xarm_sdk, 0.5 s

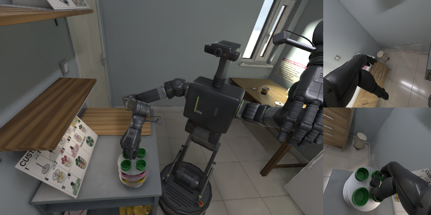R 488 -191 193, 0 0 -100, 97 23 0, 19, tips 17 23 125, 15 69 125, 7 45 69, -10 41 63, -21 40 56. L 421 245 579, 0 0 -100, -100 0 0, 96, tips 15 12 123, 21 -106 124, 4 -106 125, -13 -107 122, -28 -104 102. Base. Camera 823 132 783, -72 -42 -56, -55 83 9
right.set_servo_cartesian([487.8, -190.9, 193.4, -179.8, 0.2, 103.5])
right.set_gripper_position(169)
right.move_thumb(17.3, 22.8, 124.6)
right.move_index(14.8, 69.3, 125.5)
right.move_middle(6.6, 44.6, 69.2)
right.move_ring(-9.9, 41.1, 62.5)
right.move_little(-21.2, 40.5, 56.5)
left.set_servo_cartesian([421.2, 244.6, 579.3, -179.9, 0.2, -90.1])
left.set_gripper_position(850)
left.move_thumb(15.0, 12.0, 123.1)
left.move_index(21.1, -105.7, 124.2)
left.move_middle(4.0, -106.2, 125.3)
left.move_ring(-12.5, -106.9, 121.5)
left.move_little(-28.1, -104.4, 102.2)
base.move(0.0, 0.0, 0.0)

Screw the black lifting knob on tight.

right.set_servo_cartesian([487.8, -190.6, 193.5, -179.7, 0.3, 103.4])
right.set_gripper_position(65)
right.move_thumb(-3.2, 32.0, 123.9)
right.move_index(32.7, 61.2, 124.7)
right.move_middle(6.6, 44.6, 68.4)
right.move_ring(-10.0, 41.1, 61.7)
right.move_little(-21.6, 40.5, 56.6)
left.set_servo_cartesian([421.5, 244.8, 579.1, -179.8, 0.2, -90.1])
base.move(0.2, 0.1, 0.0)
